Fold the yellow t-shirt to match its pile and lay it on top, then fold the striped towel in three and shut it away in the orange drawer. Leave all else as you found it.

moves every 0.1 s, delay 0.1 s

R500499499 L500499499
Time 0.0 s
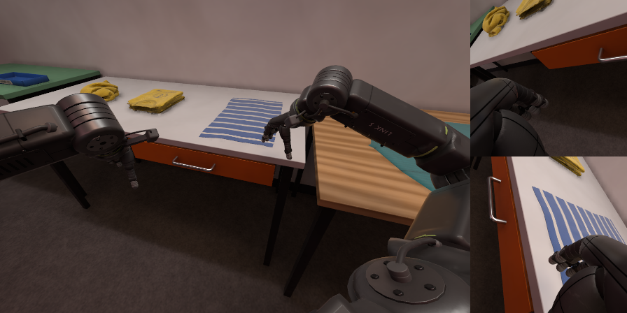C537 R529572356500600500448500585081t513490603i518589604m503589605r489590602l476588586e604555306 L437577335500600500552500415081t513510603i518411604m503410605r489410602l476412586e400534255 E469537

R500498499 L500498499
R500495498e499497501 L500495499e500496501
R500491498e500492501 L499491498e500492500
R500486498e500486500 L499486498e500486500
R500480499e500482501 L500481498e500482501
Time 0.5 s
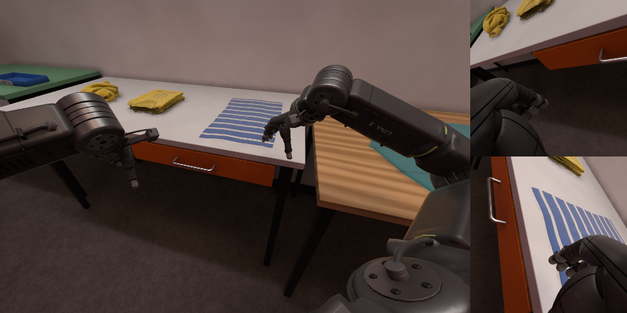C537 R529572356500600500448500585081t513490603i518589604m503589605r489590602l476588586e605555306 L437577335500600500552500415081t513510603i518411604m503410605r489410602l476412586e400533255 E469537

R500476499e499478501 L500476499e501477501
R499472499e498477503 L500472499e501475501
R499468498e498476502 L500468499e501473500
R499468498e499475502 L500468499e501473500
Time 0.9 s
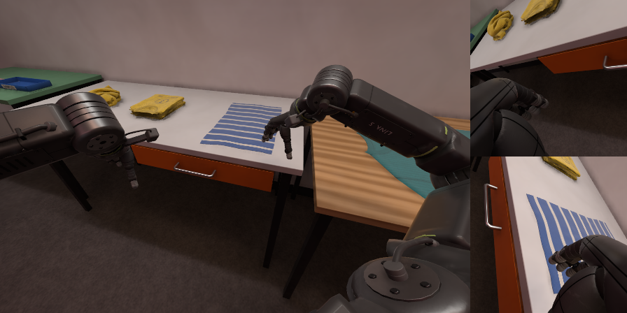C537 R529571356500600500448500585081t513490603i518589604m503589605r489590602l476588586e604554307 L437576335500600500552500415081t513510603i518411604m503410605r489410602l476412586e401532255 E469537

R500471499e499475501 L500471499e501474500
R500474499e500477501 L500474498e500476500
R500475499e500478501 L499476498e500477500
R500476499e500478501 L499477499e500478501
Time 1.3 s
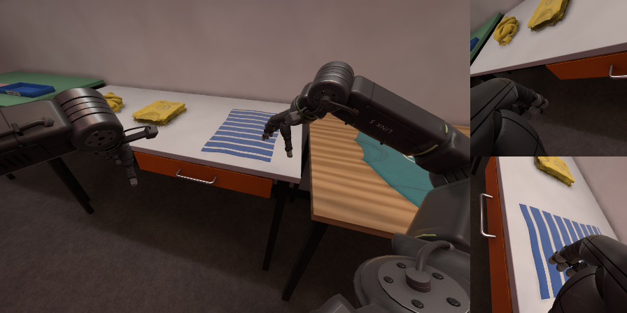C537 R529570356500600500448500585081t513490603i518589604m503589605r489590602l476588586e604554307 L437575335500600500552500415081t513510603i518411604m503410605r489410602l476412586e401532255 E469537

R500475498e500478500 L499476499e500477501
R500475498e500478501 L500476499e500476501
R499476498e500478501 L500475498e500476501
R499476499e499478501 L500476498e500476501
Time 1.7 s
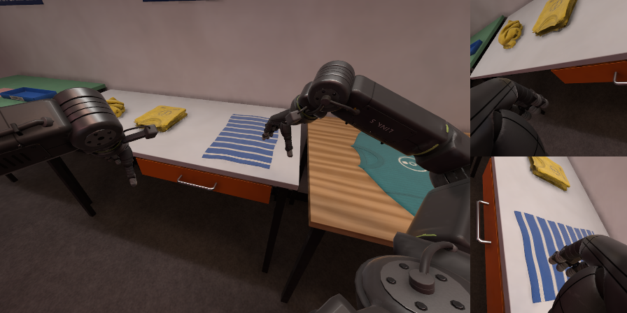C537 R529570356500600500448500585081t513490603i518589604m503589605r489590602l476588586e604554307 L437575335500600500552500415081t513510603i518411604m503410605r489410602l476412586e401532255 E469537

R499474499e499477501 L500474498e500476501
R500474499e500476501 L500475499e500475501
R500472498e500476500 L500473499e501475501
R500474498e500477500 L500474499e501475501
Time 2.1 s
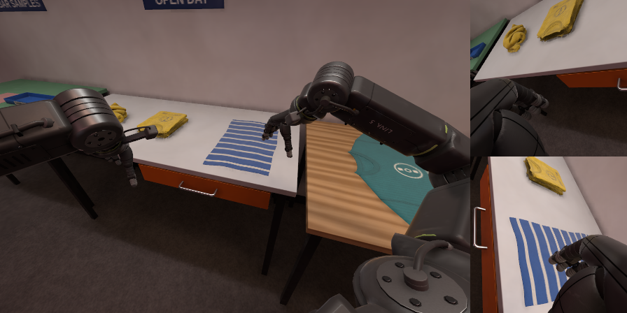C537 R529570356500600500448500585081t513490603i518589604m503589605r489590602l476588586e604554307 L437575335500600500552500415081t513510603i518411604m503410605r489410602l476412586e401532255 E469537

R500474498e499477501 L500474498e500476500
R500476499e499478501 L499476498e500477500
R500476499e499479501 L499477498e500478501
R499477499e499479501 L499477499e500478501
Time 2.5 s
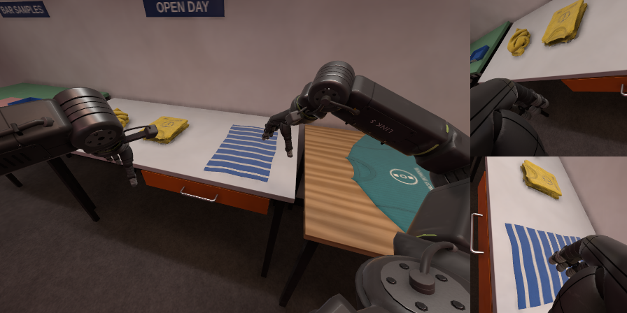C537 R529570356500600500448500585081t513490603i518589604m503589605r489590602l476588586e604554307 L437575335500600500552500415081t513510603i518411604m503410605r489410602l476412586e401532255 E469537

R499475498e499478501 L500476499e500477501
R499474498e499477501 L500474499e500476501
R500474498e500477501 L500474498e500475501
R500475498e500477501 L500475498e500476501
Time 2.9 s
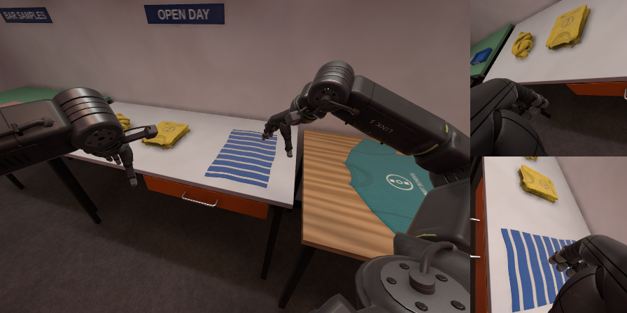C537 R529570356500600500448500585081t513490603i518589604m503589605r489590602l476588586e604554307 L437575335500600500552500415081t513510603i518411604m503410605r489410602l476412586e401532255 E469537

R500475498e500478501 L500475498e500476501
R500475499e499478501 L499475498e500476501
R500475499e499478501 L499476498e500476501
R499475499e499478501 L499475498e500476501
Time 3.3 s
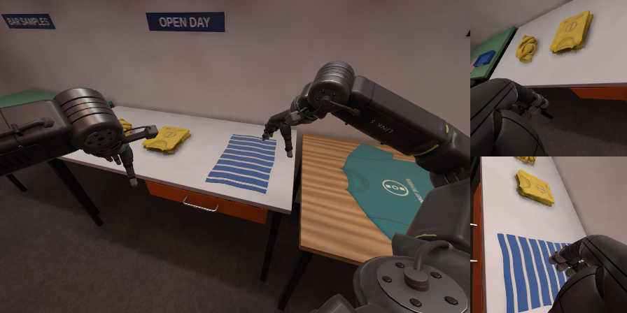C537 R529570356500600500448500585081t513490603i518589604m503589605r489590602l476588586e604554307 L437575335500600500552500415081t513510603i518411604m503410605r489410602l476412586e401532255 E469537

R499475498e499477501 L500475499e501476501
R499476498e499478501 L500476499e501477501
R500479498e500479500 L500480498e500479501
R500484498e501481499 L500485498e500483501
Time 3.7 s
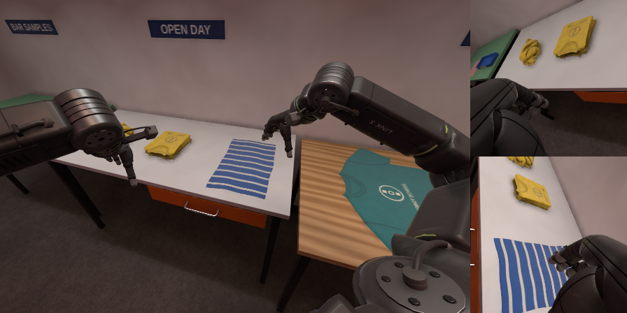C537 R529570356500600500448500585081t513490603i518589604m503589605r489590602l476588586e604554306 L437575335500600500552500415081t513510603i518411604m503410605r489410602l476412586e401532255 E469537

R500490498e501487499 L500490498e500488501
hold
hold
L499499499
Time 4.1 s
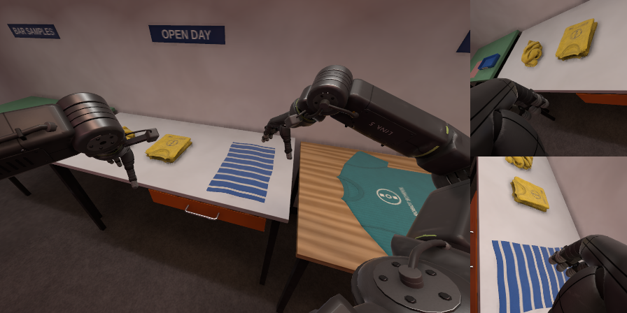C537 R529572356500600500448500585081t513490603i518589604m503589605r489590602l476588586e605555306 L437577335500600500552500415081t513510603i518411604m503410605r489410602l476412586e401533255 E469537

hold
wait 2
E504500
E524499
E555498
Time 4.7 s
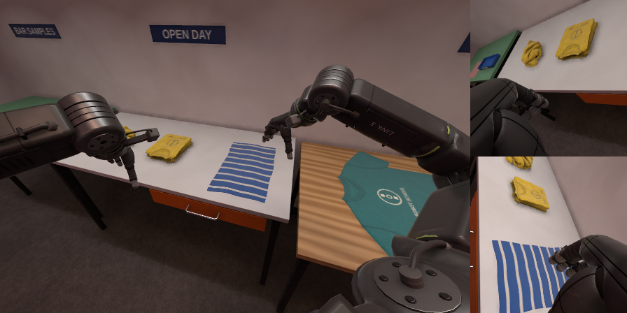C537 R532572356500600500450500586081t513490603i518589604m503589605r489590602l476588586e606555303 L439577337500600500550500414081t513510603i518411604m503410605r489410602l476412586e401533257 E470537

E589497
E612497
E618497
E604497
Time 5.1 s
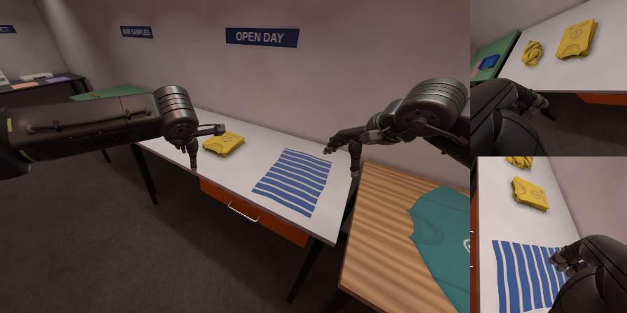C536 R580572332500600500489500599081t513490603i518589604m503589605r489590602l476588586e628555255 L488577352500600500511500401081t513510603i518411604m503410605r489410602l476412586e421534295 E494536

E573498
hold
hold
hold
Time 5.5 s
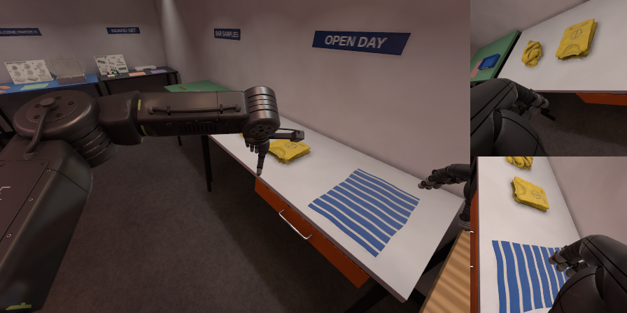C536 R603572310500600500514500599081t513490603i518589604m503589605r489590602l476588586e630555223 L519577351500600500486500401081t513510603i518411604m503410605r489410602l476412586e440534312 E508536

hold
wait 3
B501501500
B503503498
B505506496
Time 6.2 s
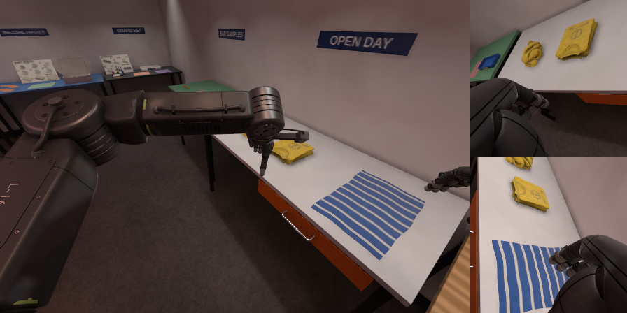C536 R604572309500600500514500599081t513490603i518589604m503589605r489590602l476588586e630555222 L519577351500600500486500401081t513510603i518411604m503410605r489410602l476412586e440534313 E509536

B507510495
B510514494
B514517492
B516519490
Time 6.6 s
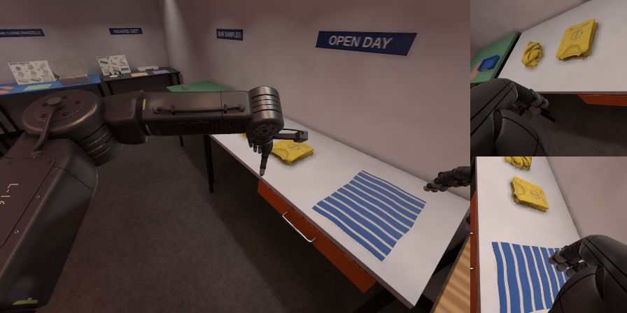C536 R603572309500600500514500599081t513490603i518589604m503589605r489590602l476588586e629556223 L519577352500600500486500401081t513510603i518411604m503410605r489410602l476412586e439534314 E508536

B518522488
B521526486
B524529485
B526532484
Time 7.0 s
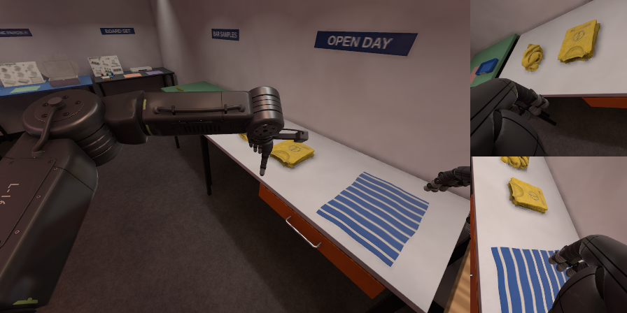C536 R604572309500600500514500599081t513490603i518589604m503589605r489590602l476588586e628556223 L519577352500600500486500401081t513510603i518411604m503410605r489410602l476412586e439534315 E508536

B528534482
B530537481
B532539480
B534542478
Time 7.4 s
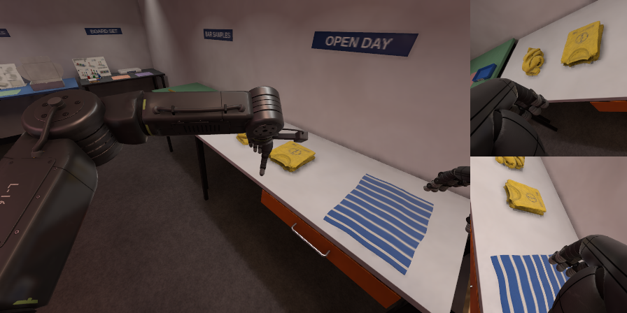C536 R604572309500600500514500599081t513490603i518589604m503589605r489590602l476588586e628556223 L519577352500600500486500401081t513510603i518411604m503410605r489410602l476412586e439534316 E509536

B536544477
B538546476
B540548475
B542550474
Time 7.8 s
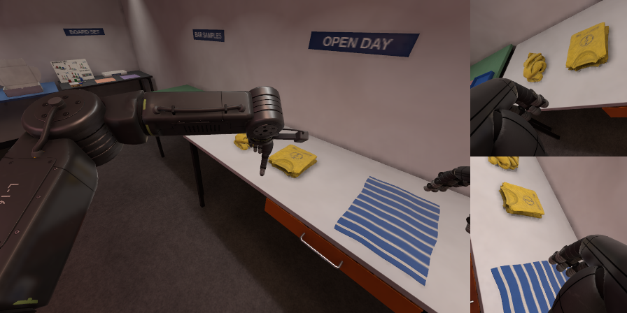C536 R604572309500600500514500599081t513490603i518589604m503589605r489590602l476588586e628556224 L519577352500600500486500401081t513510603i518411604m503410605r489410602l476412586e439534316 E509536

B543552473
B544554472
B545555471
B547556471
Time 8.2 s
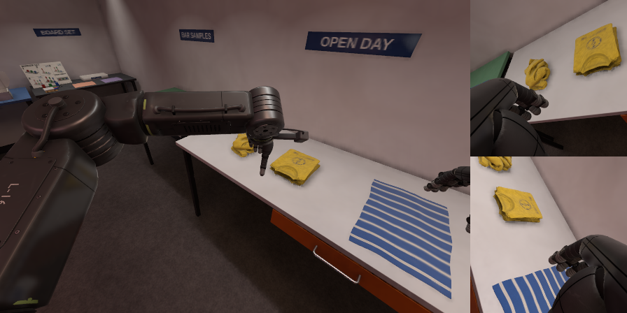C536 R604572309500600500514500599081t513490603i518589604m503589605r489590602l476588586e627555223 L519577352500600500486500401081t513510603i518411604m503410605r489410602l476412586e439534316 E509536

B548557470
B548557470
B549558469
B549559469
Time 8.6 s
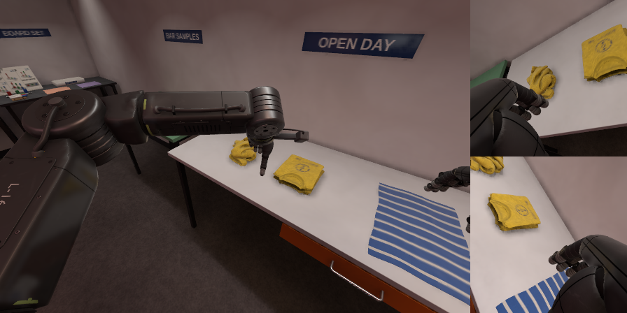C536 R604572309500600500514500599081t513490603i518589604m503589605r489590602l476588586e627555223 L520577352500600500486500401081t513510603i518411604m503410605r489410602l476412586e439534317 E509536

B550560469
B550559469
B550559469
B549559469
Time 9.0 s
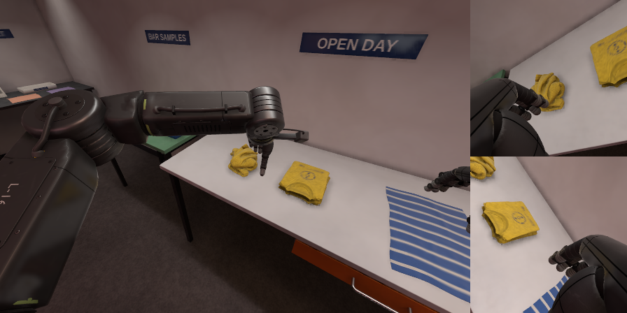C536 R604572309500600500514500599081t513490603i518589604m503589605r489590602l476588586e628555224 L520577352500600500486500401081t513510603i518411604m503410605r489410602l476412586e439534317 E509536

B549559469
B549559469
B548558470
B547557471
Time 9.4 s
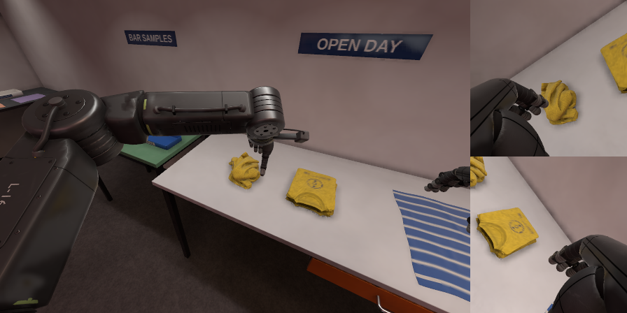C536 R604572309500600500514500599081t513490603i518589604m503589605r489590602l476588586e627555223 L520577351500600500486500401081t513510603i518411604m503410605r489410602l476412586e439534316 E509536

B546556471
B546554471
B545553472
B543551473
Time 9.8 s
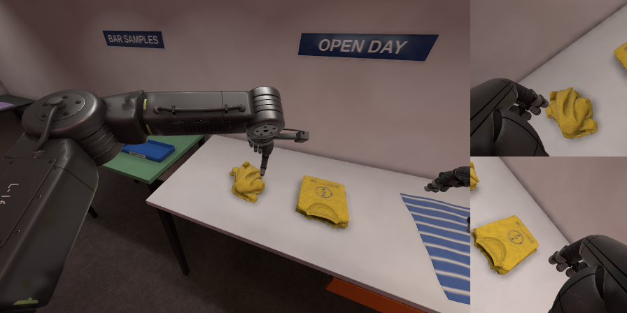C536 R604572309500600500514500599081t513490603i518589604m503589605r489590602l476588586e628555223 L520577351500600500486500401081t513510603i518411604m503410605r489410602l476412586e439534316 E509536

B541550474
B539548475
B538546476
B536544477
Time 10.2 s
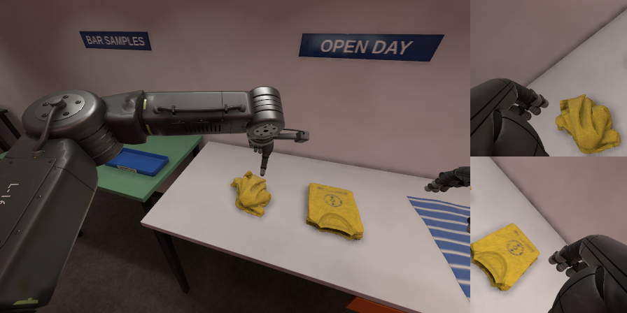C536 R604572309500600500514500599081t513490603i518589604m503589605r489590602l476588586e628555223 L520577351500600500486500401081t513510603i518411604m503410605r489410602l476412586e440534315 E509536

B534542479
B532539480
B530536481
B528534482
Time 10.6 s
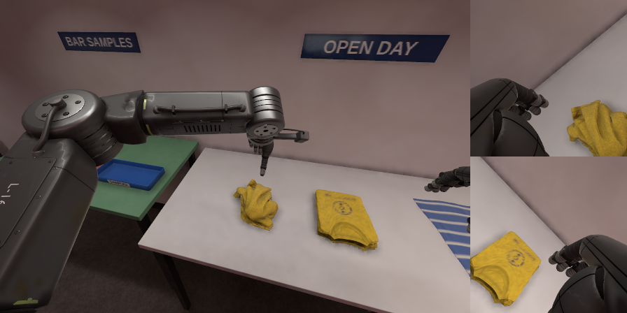C536 R604572309500600500514500599081t513490603i518589604m503589605r489590602l476588586e629555222 L520577351500600500486500401081t513510603i518411604m503410605r489410602l476412586e440534315 E509536

B525531484
B523528485
L499499498 B520525487
B518522489
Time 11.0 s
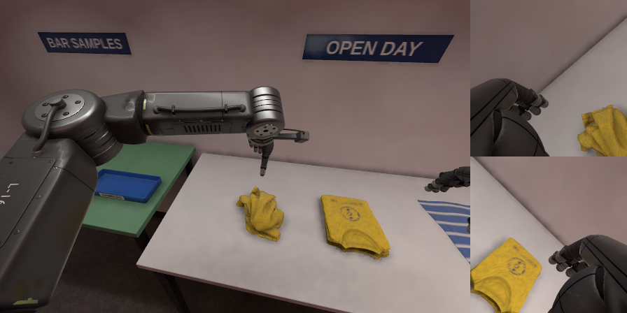C536 R604572309500600500514500599081t513490603i518589604m503589605r489590602l476588586e629555222 L520577351500600500486500401081t513510603i518411604m503410605r489410602l476412586e440534314 E509536

B516519490
B513516492
B510513493
B507510495
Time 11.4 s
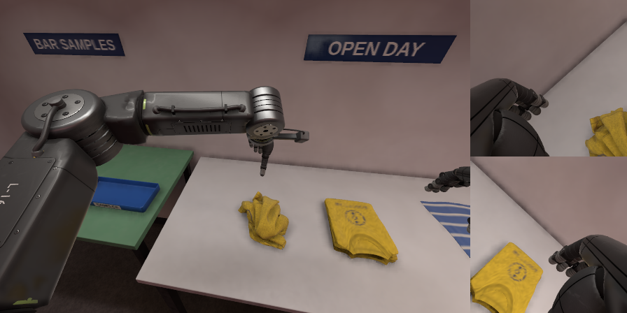C536 R604572309500600500514500599081t513490603i518589604m503589605r489590602l476588586e630555221 L520577351500600500486500401081t513510603i518411604m503410605r489410602l476412586e440534313 E509536

B505506497
hold
hold
hold
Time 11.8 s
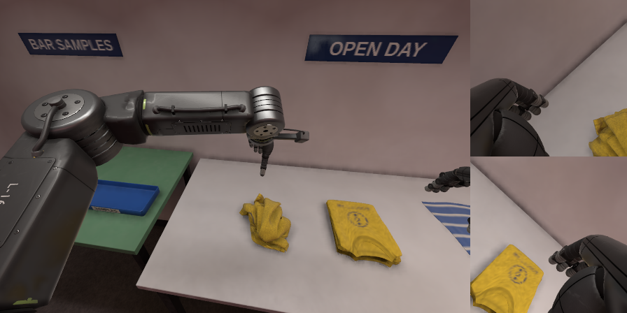C536 R604572309500600500514500599081t513490603i518589604m503589605r489590602l476588586e630555221 L520577351500600500486500401081t513510603i518411604m503410605r489410602l476412586e441534312 E509536

hold
hold
hold
hold
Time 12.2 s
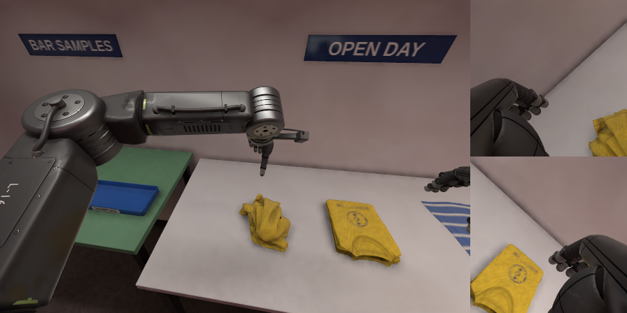C536 R604572309500600500514500599081t513490603i518589604m503589605r489590602l476588586e630555222 L519577351500600500486500401081t513510603i518411604m503410605r489410602l476412586e440534313 E509536

hold
hold
E498505
E489525
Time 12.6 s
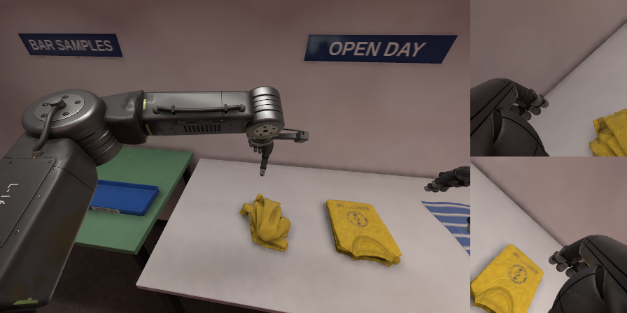C536 R604572309500600500514500599081t513490603i518589604m503589605r489590602l476588586e630555222 L519577351500600500486500401081t513510603i518411604m503410605r489410602l476412586e440534313 E508536

E477552
E468571
E469569
E479547
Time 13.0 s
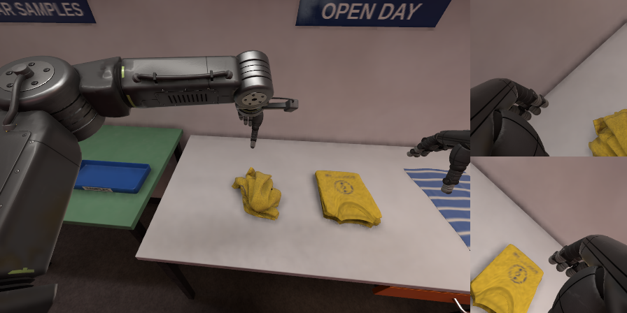C548 R596568320500600500505500600081t513490603i518589604m503589605r489590602l476588586e630551236 L508573354500600500495500400081t513510603i518411604m503410605r489410602l476412586e433529309 E503547

hold
hold
hold
hold
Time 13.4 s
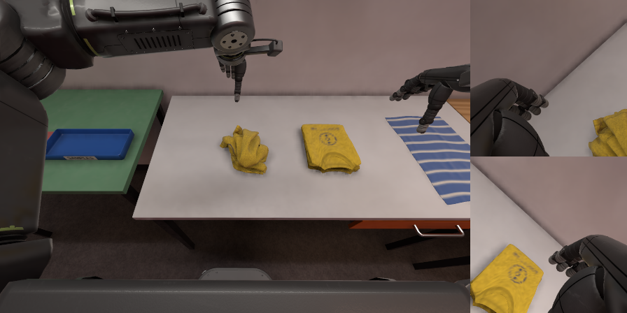C555 R591565326500600500500500600081t513490603i518589604m503589605r489590602l476588586e630549244 L501570356500600500500500400081t513510603i518411604m503410605r489410602l476412586e429527306 E500554

hold
hold
R488509509500498500500t500503501i500497501m500497500r500497500l500498501e498509516 L491507499500505500500t500497501i500503501m500503500r500503500l500502501e491500497
R476519519500496500500t500508501i500491501m500491500r500491500l500494503e496516530 L483515499500509500500t500492501i500509501m500509500r500509500l500506503e481502495
R467526527500495500500t500512501i500488501m500488500r500488500l500492504e493520540 L476521500500512500500t500488501i500512501m500512500r500512500l500508504e472510494
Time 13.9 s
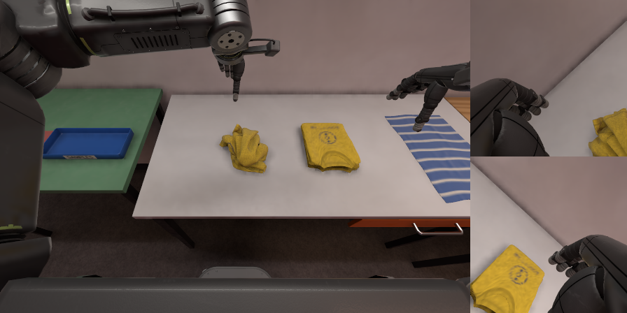C555 R588568330500600500498500600080t513493604i518585605m503586605r490586602l476585587e629551249 L499572356499600500495500400080t513507604i518415605m503414605r489414602l476415587e425527306 E500554

R465528529500494500500t500506500i500493500m500490500r500490500e491518539 L475523501500513499500t500494500i500507500m500510500r500510500
R466528529501494500500t500504500i500497500m500495500r500495500l501495502e489514537 L475522501500514499500t500496500i500503500m500505500r500505500l500505502
R467528527501494500500t500504500i500498500m500499500r500498500e488510535 L476522500500514500500t500496500i500502500m500501500r500502500
R467528526501494500500t501519500i500490500m500496500l500498501e487506534 L476521499500513500500t500481500i500510500m500504500r500501500
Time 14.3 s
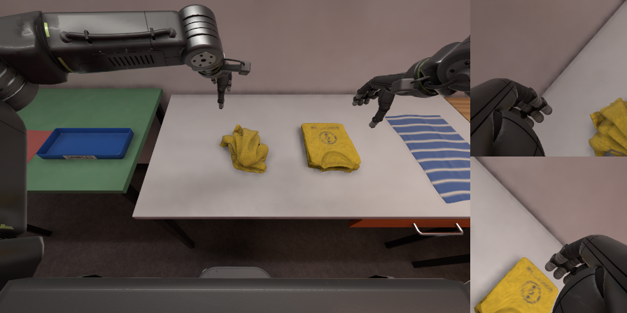C555 R576578340500600499490501600063t513501605i518577606m503577605r490577602l477578590e626557261 L491581356500600500479500402063t513499605i518423606m503423605r490423602l476422590e416532303 E500554

R467528526501494500500t500504500i500499500m500499500e486506533 L477522500500513500500t500496500i500501500m500501500
R466527527501494500500t500498500i500501500e484508533 L477521500500513500500t500502500i500499500
R466527528501495500500e481512534 L476522501500514500500
R466528528501495500500e479513534 L476522500500513500500
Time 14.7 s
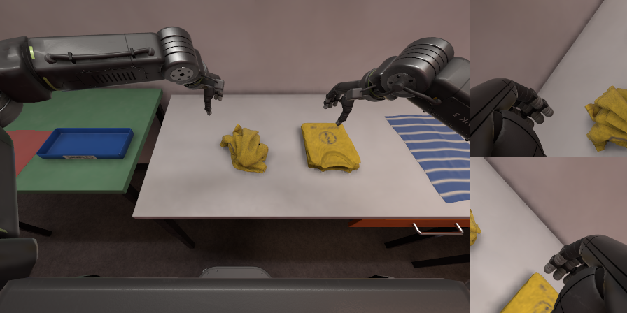C555 R565589350500600500483500599058t513505605i518575606m503575605r490576602l476577591e620560273 L483589357500600500463500407058t513495605i518425606m503424605r490424602l476422590e407538300 E500554

R466528527501495500500e477515533 L476522500500513500500
R466528527501494500500e475518531 L476521500500513499500
R466528527501494500500e473518530 L477521500500513499500
R466529528501494500500 L476521500500513500500
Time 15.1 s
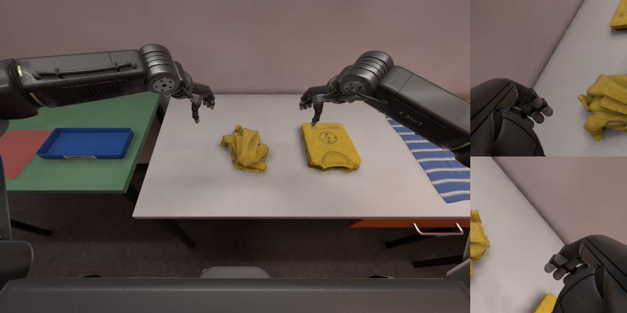C555 R553599360500600499477501597059t513504605i518575606m503576605r490576602l477577591e612565284 L475597357500600500448500414059t513496605i518425606m503424605r490424602l476422590e400543295 E500554

R467529528501494500500 L477522500500513500500
R467529528501494500500 L476522500500514500500
R468529528501495500500 L476522500500513500500
R468529528501495500500t500499500 L477522500500513500500
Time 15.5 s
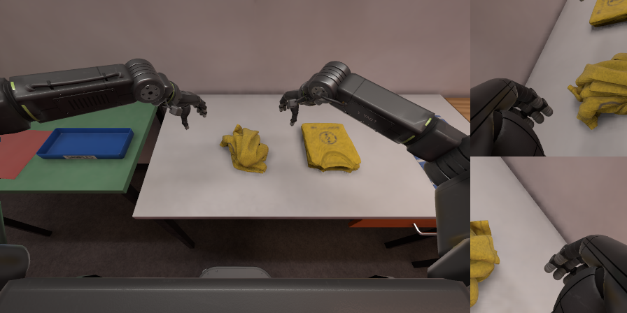C555 R541609370501600499470501595059t513504605i518575606m503576605r490576602l477577591e601570294 L467605357500600500435500424059t513496605i518425606m503424605r490424602l476422590e395548291 E500554

R468529528501495500500 L477522500500513500500
R468528528501494501500 L478522500500514500500
R470526526501495501500 L479520501500513500500
R479518517 L486514500500509500500
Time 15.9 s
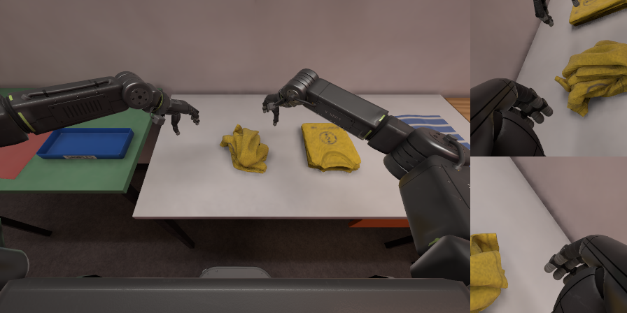C555 R530619380500600499463501593060t513503605i518575606m503576605r490576602l477577591e588574301 L459613358500600500423500436059t513496605i518425606m503424605r490424602l476422590e393553289 E500554

hold
L499501498
R502500499501500500500
hold
